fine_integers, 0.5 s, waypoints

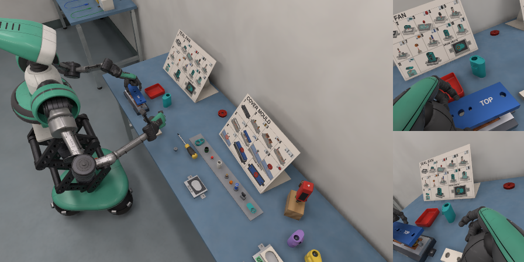R 455 -255 127, -8 82 -56, 100 10 1, 52, tips 15 1 125, 15 92 125, 6 44 74, -10 40 66, -22 39 60. L 460 12 102, 1 -35 -94, -100 0 -1, 36, tips 14 -11 124, 15 -78 125, 6 -45 63, -10 -43 56, -22 -42 50. Base. Camera 127 -1240 1237, 34 54 -77, 86 -52 1
45472,-25469,12715,-15389,-17084,-8223,5164,1533,133,12453,1509,9217,12541,639,4377,7422,-969,4042,6620,-2161,3946,5958,46014,1197,10223,20262,-20367,3796,3581,1406,-1061,12438,1472,-7769,12535,640,-4515,6279,-1004,-4342,5564,-2177,-4170,5050,0,0,0

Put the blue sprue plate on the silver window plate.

45446,-25447,12734,-15388,-17082,-8227,5183,1537,139,12452,1445,9149,12534,640,4377,7432,-969,4044,6628,-2124,3937,5888,45534,565,9222,20236,-20366,3789,2066,1604,-3196,12147,1704,-5599,12080,643,-4479,6316,-1037,-4285,5565,-2134,-4171,5045,-4,8,1
